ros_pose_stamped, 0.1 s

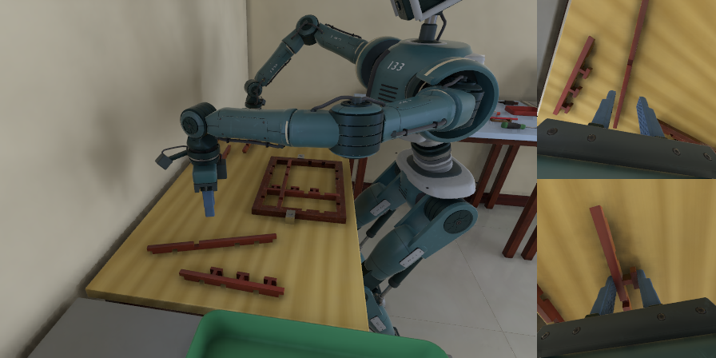R 494 -371 26, 0 0 -100, -98 21 0, 33. L 589 279 126, 0 0 -100, 11 -99 0, 35. Base. Camera 471 886 548, -3 -86 -50, -100 3 0
right_pose: {position: {x: 0.4944, y: -0.3706, z: 0.0257}, orientation: {x: -0.629, y: 0.777, z: 0.000, w: 0.003}}
right_gripper: {position: 0.0328}
left_pose: {position: {x: 0.5892, y: 0.2789, z: 0.1257}, orientation: {x: 0.998, y: 0.057, z: 0.000, w: 0.001}}
left_gripper: {position: 0.0349}
base: {forward: 0.0000, left: 0.0000, turn_left: 0.000}

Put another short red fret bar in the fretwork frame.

right_pose: {position: {x: 0.4885, y: -0.3704, z: 0.0507}, orientation: {x: -0.629, y: 0.777, z: 0.000, w: 0.002}}
right_gripper: {position: 0.0000}
left_pose: {position: {x: 0.5891, y: 0.2789, z: 0.1257}, orientation: {x: 0.998, y: 0.056, z: 0.000, w: 0.001}}
